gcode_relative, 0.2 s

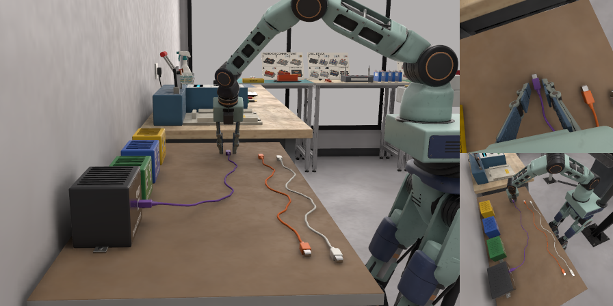R 552 -328 890, -1 -43 -90, -100 1 1, 32. Base. Camera 607 1280 1244, -4 -97 -23, -100 4 0

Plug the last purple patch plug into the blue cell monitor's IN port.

G91 G1 X-0.4 Y0.1 Z-4.0
